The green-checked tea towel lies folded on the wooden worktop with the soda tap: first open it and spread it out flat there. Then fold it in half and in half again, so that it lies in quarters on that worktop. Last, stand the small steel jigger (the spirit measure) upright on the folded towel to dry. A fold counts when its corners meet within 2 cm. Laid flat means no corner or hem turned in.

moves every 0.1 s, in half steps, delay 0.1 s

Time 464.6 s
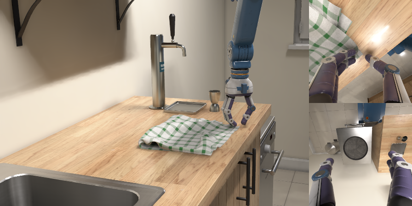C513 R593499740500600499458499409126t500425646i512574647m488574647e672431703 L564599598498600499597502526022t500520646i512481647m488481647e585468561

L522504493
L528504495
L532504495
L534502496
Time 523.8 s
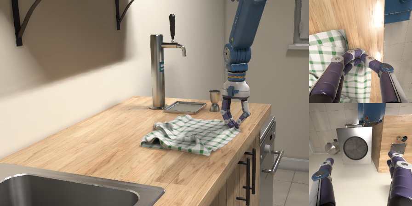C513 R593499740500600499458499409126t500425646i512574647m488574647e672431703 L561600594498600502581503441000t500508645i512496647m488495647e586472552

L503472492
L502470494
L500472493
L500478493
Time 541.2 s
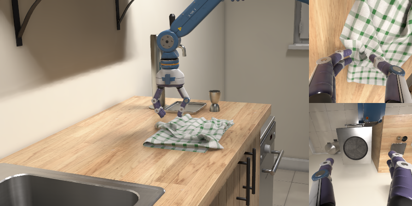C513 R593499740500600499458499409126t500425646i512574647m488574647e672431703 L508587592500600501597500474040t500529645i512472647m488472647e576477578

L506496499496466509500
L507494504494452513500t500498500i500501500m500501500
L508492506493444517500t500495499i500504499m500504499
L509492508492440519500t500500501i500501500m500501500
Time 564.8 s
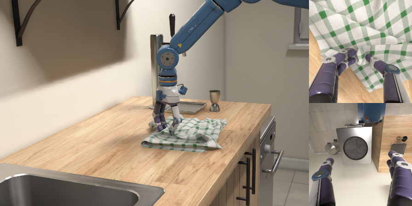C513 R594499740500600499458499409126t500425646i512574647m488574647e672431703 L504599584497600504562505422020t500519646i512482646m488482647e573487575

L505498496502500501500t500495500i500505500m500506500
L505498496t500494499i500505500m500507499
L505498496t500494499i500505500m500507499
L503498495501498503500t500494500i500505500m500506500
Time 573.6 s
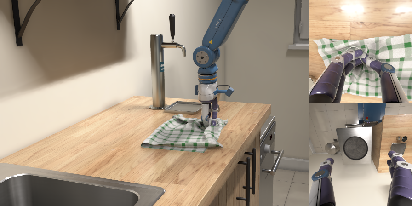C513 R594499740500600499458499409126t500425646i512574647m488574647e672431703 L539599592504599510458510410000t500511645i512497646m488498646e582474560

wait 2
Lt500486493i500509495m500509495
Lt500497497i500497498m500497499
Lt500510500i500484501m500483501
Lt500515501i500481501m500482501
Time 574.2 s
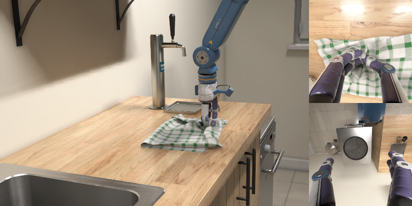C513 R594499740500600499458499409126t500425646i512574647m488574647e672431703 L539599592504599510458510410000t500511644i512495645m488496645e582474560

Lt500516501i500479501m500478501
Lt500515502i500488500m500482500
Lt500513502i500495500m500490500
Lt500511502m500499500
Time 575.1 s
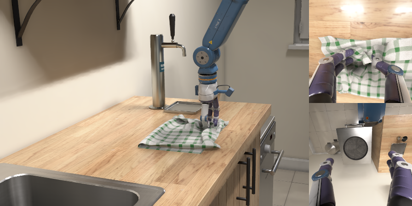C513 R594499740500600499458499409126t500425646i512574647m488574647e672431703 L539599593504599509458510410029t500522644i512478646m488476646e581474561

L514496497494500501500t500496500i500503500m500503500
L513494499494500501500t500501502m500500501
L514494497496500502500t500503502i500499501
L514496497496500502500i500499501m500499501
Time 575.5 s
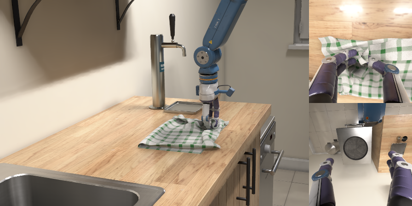C513 R593499740500600499458499409126t500425646i512574647m488574647e672431703 L540600594503600507458507410014t500514643i512484645m488482645e581473563

L512496496t500502501
L512496496t500502501i500499501m500499501
L512496496497498501500i500499501
L512496496m500499501
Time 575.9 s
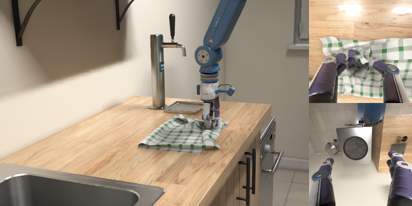C513 R593499740500600499458499409126t500425646i512574647m488574647e672431703 L541600595502600505458506410017t500517644i512483646m488481646e581472565

L512496496497500501500
hold
L510498492
Lt500501501
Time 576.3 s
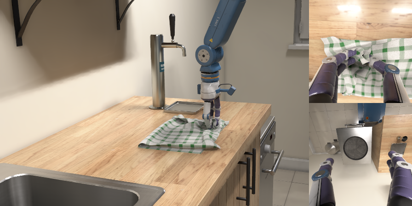C513 R593499740500600499458499409126t500425646i512574647m488574647e672431703 L541600596502600504458505409019t500518645i512483646m488480647e580472567

hold
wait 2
L511498491496500502500t500503501i500497501m500497501
L513500492493502503500t500515501i500485501m500486501
Lt500528501i500473501m500475500
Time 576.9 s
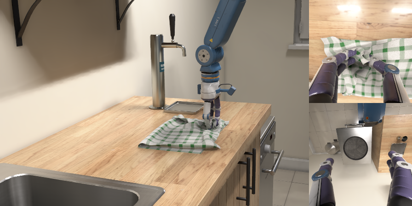C513 R593499740500600499458499409126t500425646i512574647m488574647e672431703 L541600596501600504458504410020t500518645i512483646m488480647e580471567

L513498492t500530500i500473501m500473500
L513500495498500499500t500527499i500472499m500475499
L513500495t500519498i500477498m500482498
L513500495497500501500t500513498i500481498m500487498
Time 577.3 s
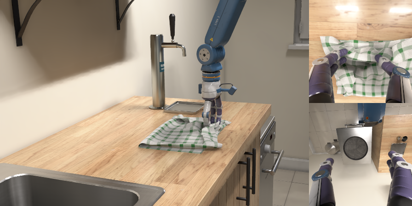C513 R594499740500600499458499409126t500425646i512574647m488574647e672431703 L542600597501600502457502410073t500547646i512459647m488455647e580471569

L512498496t500508498i500488498m500491498
L514498497t500504499m500495499
L514498497t500492501i500503501m500502501
L513498495t500485502i500510502m500509502
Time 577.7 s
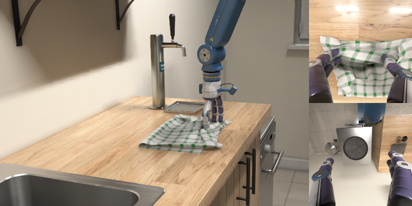C513 R593499740500600499458499409126t500425646i512574647m488574647e672431703 L543600598500600501456501410099t500559644i512441645m488444645e580470571

L513496495t500479501i500516502m500514502
L513498495t500475498i500520500m500519500
L512500496t500477497i500519500m500519499
L512500496t500487498i500512500m500512499
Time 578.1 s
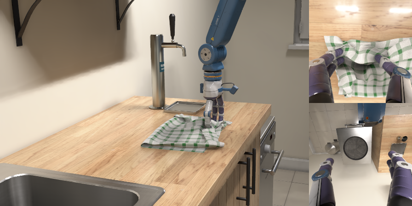C513 R594499740500600499458499409126t500425646i512574647m488574647e672431703 L543600599500600501456501410067t500539645i512454647m488455647e580470571

L511500495t500489498i500514498m500514498
L512498493t500494500i500511499m500510499
L512498493t500497501i500508500m500507500
L511498495i500504500
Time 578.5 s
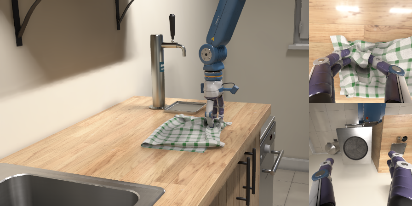C513 R593499740500600499458499409126t500425646i512574647m488574647e672431703 L544600600501600501456501410035t500523643i512469645m488471645e580470573

L512498496m500502501
L512498496t500500501i500502501
L512498496t500500501i500500501m500500501
L513498495i500500501
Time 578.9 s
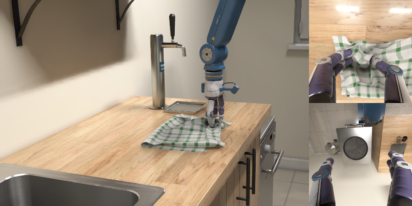C513 R593499740500600499458499409126t500425646i512574647m488574647e672431703 L545600601501600501456501410032t500523644i512473646m488475646e580469574

L513498495
L513500495
L512500493
hold
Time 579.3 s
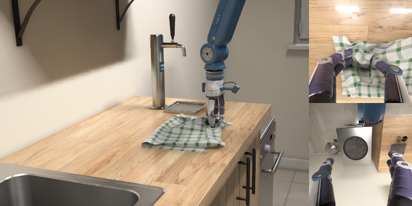C513 R593499740500600499458499409126t500425646i512574647m488574647e672431703 L545600602500600501456501410033t500524645i512474646m488475646e580469575

hold
L508496491
L509494490
L511494491
hold
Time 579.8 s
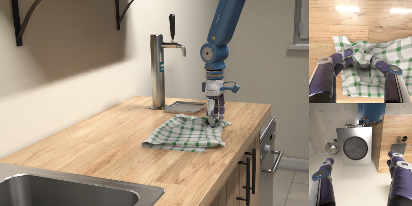C513 R593499740500600499458499409126t500425646i512574647m488574647e672431703 L546599602501600501456501410033t500524645i512474646m488474647e580469575

L508496491
hold
hold
hold
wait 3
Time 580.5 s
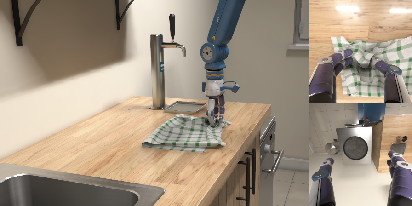C513 R593499740500600499458499409126t500425646i512574647m488574647e672431703 L546599602501600501456501410033t500523645i512473646m488474647e580468575

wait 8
L509486490t500501500
L508472491t500503500m500499500
L508460491t500505500i500499500m500498500
L507456490t500505500
L509458490497492501500
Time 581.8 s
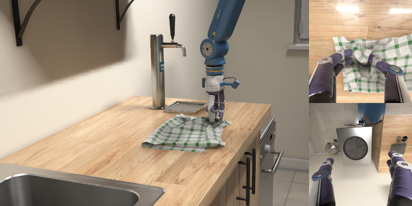C513 R593499740500600499458499409126t500425646i512574647m488574647e672431703 L545595602500600501456501410035t500526645i512473646m488474647e582465573

L510464492498482499500i500499500
L513476492497468498500
L514484493495456497500
L516490494495448497500
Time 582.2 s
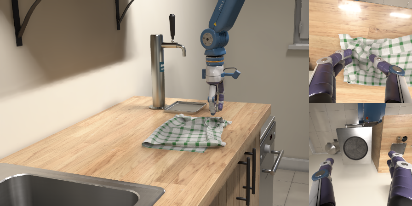C513 R593499740500600499458499409126t500425646i512574647m488574647e672431703 L546588602501600500468500405040t500529645i512472646m488472647e586461571

L516490494497444498500
L516492494497444498500
L516492494495444497500
L516492494495446497500
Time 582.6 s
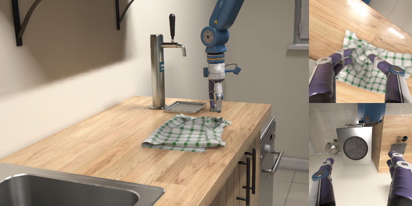C513 R593499740500600499458499409126t500425646i512574647m488574647e672431703 L548586603503600499506498400040t500529645i512472646m488472647e586460572

L514492493495446497500
L514492493497452498500
L513494492496464499500
L511496491497480501500
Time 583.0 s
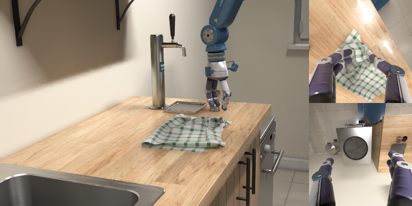C513 R593499740500600499458499409126t500425646i512574647m488574647e672431703 L550585603506600497542495409040t500529645i512472646m488472647e587459574

L507496490498492499500
hold
L506498492500500500500
hold
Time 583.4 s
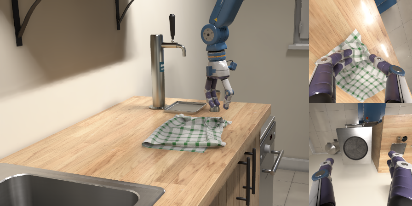C513 R593499740500600499458499409126t500425646i512574647m488574647e672431703 L550584603507600497550494414040t500529645i512472646m488472647e587458574

hold
L503496471496502499500
L499496448494504498500
L493496428494504498500
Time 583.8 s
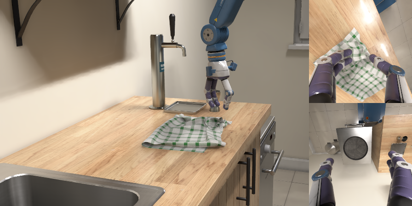C513 R593499740500600499458499409126t500425646i512574647m488574647e672431703 L550584601507600496549493413040t500529645i512472646m488472647e587459572

L492498415492506497500
L491496410489508498500
L491494410489508498500
L493494411489506498500
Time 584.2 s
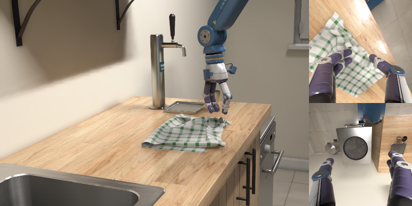C513 R593499740500600499458499409126t500425646i512574647m488574647e672431703 L546584585508599491544489411040t500529645i512472646m488472647e589465556

L495494410489506498500
L494494409488506497500
L495494407488508497500
L495492407489508498500
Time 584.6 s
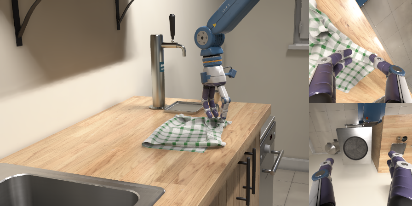C513 R593499740500600499458499409126t500425646i512574647m488574647e672431703 L542584569508598485539483410040t500529645i512472646m488472647e593473541

L497490411489506498500
L500490421491506496500
L504492433492506497500
L507492457
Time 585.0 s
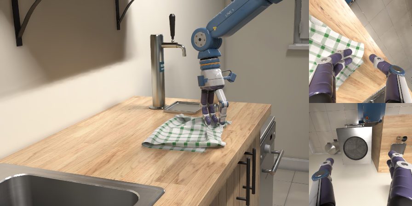C513 R593499740500600499458499409126t500425646i512574647m488574647e672431703 L539584554509597479534478409040t500529645i512472646m488472647e598481531

L513492477
hold
hold
L517500485508510496500t500496500i500504500m500504500
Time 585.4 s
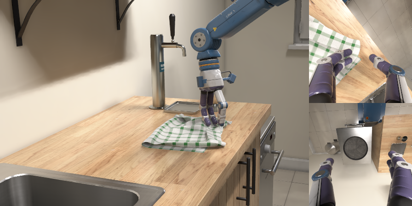C513 R593499740500600499458499409126t500425646i512574647m488574647e672431703 L539584551508597478533476409040t500529645i512472646m488472647e599483529

L518508483517524492500t500494499i500504499m500505499
L519514479524534490500t500496500i500503500m500503500
L520516477528540490500t500493498i500505499m500505499
L521518480531542490500t500501500i500499500m500499500
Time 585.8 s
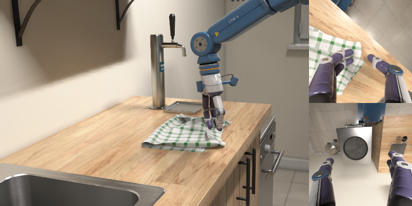C513 R593499740500600499458499409126t500425646i512574647m488574647e672431703 L539587550510599489515487402032t500525645i512475646m488476646e601488526

L520518482530542491500t500501501i500500501m500500501
L518520483524534492500i500499501m500499501
L518520488518524495500
L517520490
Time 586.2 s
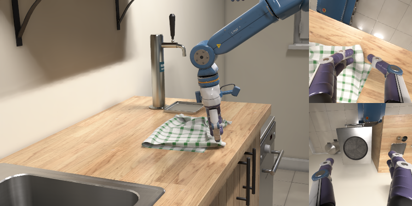C513 R593499740500600499458499409126t500425646i512574647m488574647e672431703 L539594549515599505487507401032t500525646i512476647m488476647e601492525

L517520492503504499500
L517518492
L517510492
L517502492
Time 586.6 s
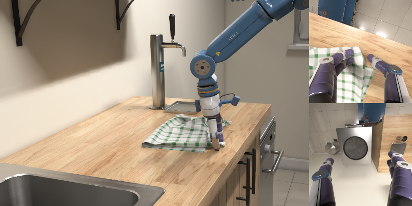C513 R593499740500600499458499409126t500425646i512574647m488574647e672431703 L539600549516598507483510402031t500525646i512476647m488476647e596491529

hold
hold
Lm500499500
Lt500495500i500505500m500505500
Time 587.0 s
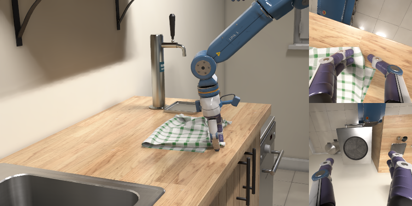C513 R594499740500600499458499409126t500425646i512574647m488574647e672431703 L539600549515599507484509402032t500525645i512476647m488477647e595491530

L516496491501500498500t500495500
Li500505500m500505500
L517494492502500497500t500495500i500506500m500505500
L519494493504500498500t500495500i500505500m500505500
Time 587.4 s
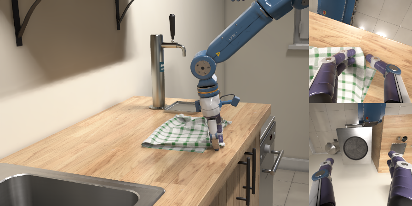C513 R594499740500600499458499409126t500425646i512574647m488574647e672431703 L539600549515599507484510402024t500521645i512481647m488480647e595491530

L519494493t500495500i500506500m500505500
L519494496504498498500t500495500i500506500m500505500
L519494496504498498500t500496500i500506500m500505500
L518494498506498499500t500496500i500506500m500505500
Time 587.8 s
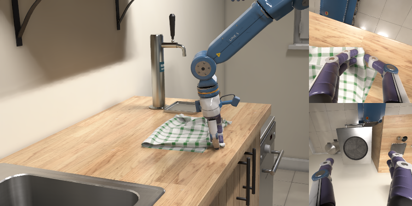C513 R594499740500600499458499409126t500425646i512574647m488574647e672431703 L539600550516598510484512402013t500516645i512487647m488484647e596491530

L518494498507498497500t500496500i500506499m500505500
L519494496508498496500t500495500i500506499m500505500
L519494496508498496500i500506499m500505500
L518494498508500498500t500495500m500505500
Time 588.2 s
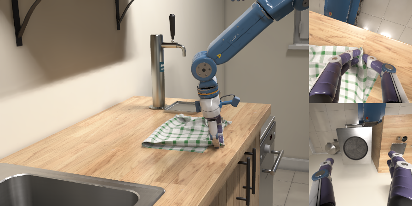C513 R594499740500600499458499409126t500425646i512574647m488574647e672431703 L539600551517598514484517403004t500512645i512492647m488489647e596491530

L518494498507500497500t500495500i500506500m500505500
L520494499t500499500i500507500m500506500
Lt500500499i500507499m500507499
L519496496m500507499
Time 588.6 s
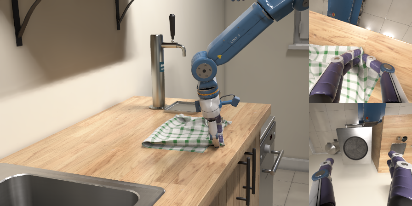C513 R594499740500600499458499409126t500425646i512574647m488574647e672431703 L539599552517597518484520403002t500513647i512494649m488492648e596491530

Lt500496499m500503499
L519496493t500489497i500510496m500506497
Lt500483493i500514493m500511494
Lt500479490i500517491m500514493
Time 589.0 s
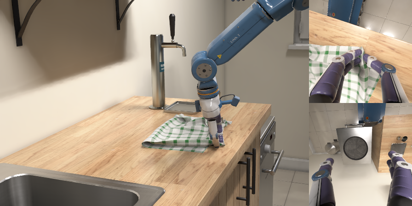C513 R594499740500600499458499409126t500425646i512574647m488574647e672431703 L539599553517597518484520403001t500513646i512495649m488494647e596491530

hold
hold
L516486491498500499500
L513476492494502501500
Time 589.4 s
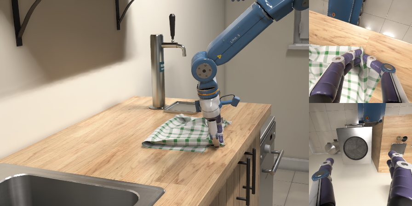C513 R594499740500600499458499409126t500425646i512574647m488574647e672431703 L539599553517597518484520403001t500513646i512495648m488494647e596491530

L508466491492504502500
L504462491490506501500t500483492i500515492m500512494
L494462494491510503500t500488495i500511495m500508496
L485468497492512504500t500490496i500510496m500507497
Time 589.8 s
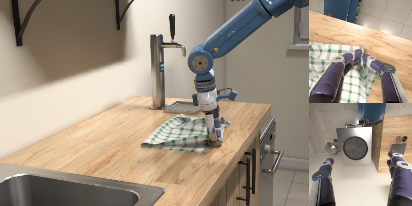C513 R593499740500600499458499409126t500425646i512574647m488574647e672431703 L537595552516598511480514403000t500513646i512496648m488494647e596489530

L478476497492514504500
L472482498491514506500
L471488500493514507500
L474496499496512507500
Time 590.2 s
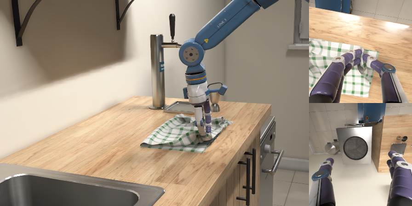C513 R593499740500600499458499409126t500425646i512574647m488574647e672431703 L529591553513599504469508405001t500513646i512496648m488494647e591484538

L477500499498512506500
L478502500498510506500
L481502499497508505500
L487502498498506503500
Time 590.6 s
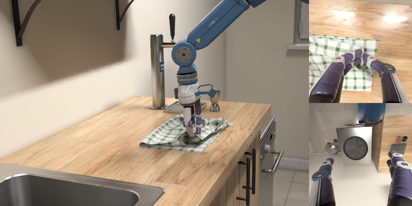C513 R593499740500600499458499409126t500425646i512574647m488574647e672431703 L522593554509600501461505408001t500513646i512496648m488494647e585483546

L498498496
L507496493499500502500
hold
hold
